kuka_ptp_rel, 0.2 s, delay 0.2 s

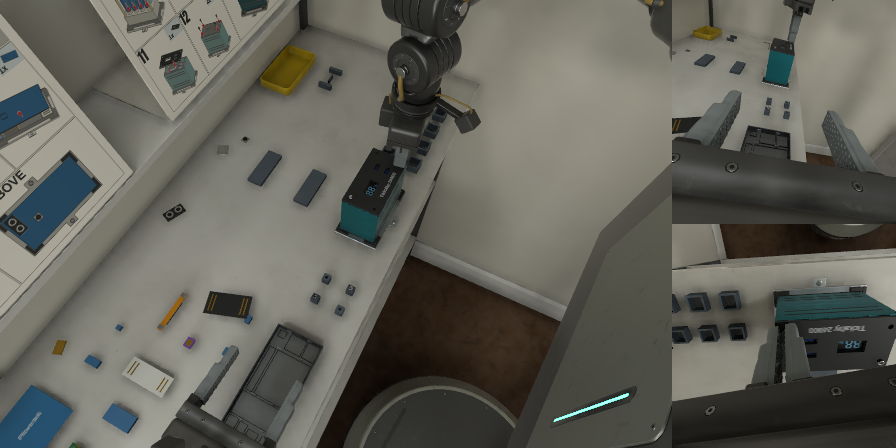R joints 81 45 -94 124 -85 -11 152, 415 -280 967, 0 0 -100, -29 96 0, 5. L joints 52 59 -104 114 8 26 -135, 381 135 983, 12 -98 -14, -99 -12 0, 84. Torso joints 839. Base. Camera 239 205 1585, 27 -43 -86, -83 -56 2

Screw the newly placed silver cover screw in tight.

R: PTP_REL {A1 0.00, A2 0.01, A3 0.01, A4 0.01, A5 0.00, A6 0.00, A7 0.07}
R: GRIP(12.2)
